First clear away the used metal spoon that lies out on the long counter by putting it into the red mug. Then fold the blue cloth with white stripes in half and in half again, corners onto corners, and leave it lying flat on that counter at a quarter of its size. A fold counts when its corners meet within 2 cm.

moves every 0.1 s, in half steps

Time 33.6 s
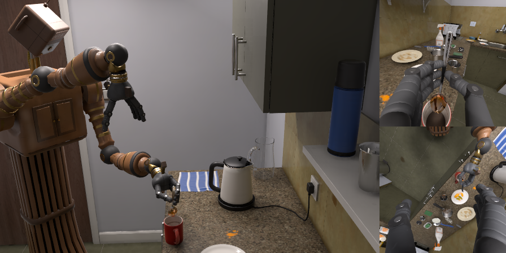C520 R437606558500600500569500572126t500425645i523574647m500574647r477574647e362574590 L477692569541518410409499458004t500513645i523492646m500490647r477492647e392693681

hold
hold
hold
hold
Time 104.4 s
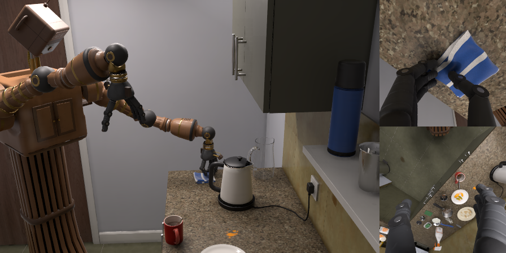C520 R437606558500600500569500572126t500425645i523574647m500574647r477574647e362574590 L518740716499600499428498431020t500520644i523481646m500482646r477481646e436664731

L496500498498500501500i500504499m500504499r500504499
L496500498t500495499i500504499m500504500r500504499
hold
Lt500497500i500503500m500503500r500503500
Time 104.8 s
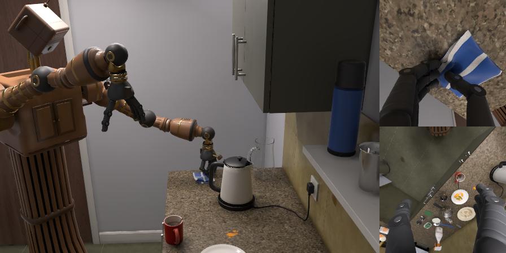C520 R437606558500600500569500572126t500425645i523574647m500574647r477574647e362574590 L517740716498600498428498431007t500512641i523487645m500487645r477486645e435664732

hold
Lt500500501
Lt500502502m500500501r500500501
Li500500501
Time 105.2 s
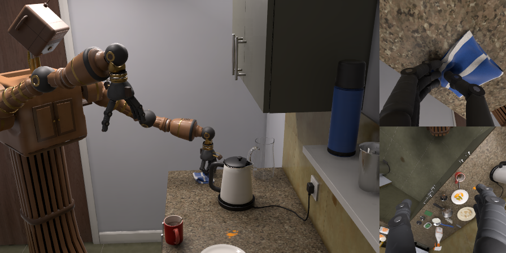C520 R437606558500600500569500572126t500425645i523574647m500574647r477574647e362574590 L517740716498600498428498431005t500512643i523488645m500489645r477488646e435664732

L501498502502500499500t500503501i500498501m500498501r500498501
L502498503503500498500t500506501i500495501m500495501r500496501
L502500503t500509502i500492501m500491502r500493501
L502500503501500497500t500506501i500495500m500493501r500495500
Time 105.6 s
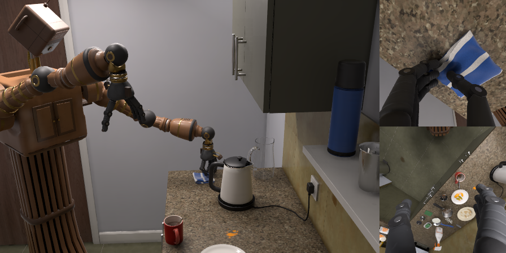C520 R437606558500600500569500572126t500425645i523574647m500574647r477574647e362574590 L517740716500600500428499430016t500518644i523483647m500485646r477483647e435664732

L502500503502500496500t500507501i500494500m500490501r500493500
L502500503m500491501r500496500
L502500503502500499500t500506500i500495500m500489500r500495500
L502500503502500499500t500505500m500491500
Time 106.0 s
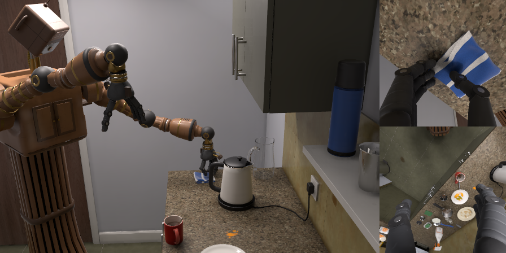C520 R437606558500600500569500572126t500425645i523574647m500574647r477574647e362574590 L518740717501600501428502431031t500524645i523477646m500474646r477477646e435664732

L502500503502500499500t500507500i500495500m500491500r500496500
L502496503502500499500t500507500m500499500r500497500
L501482502i500498500m500502500
L500466500t500507500i500495500m500499500r500495500
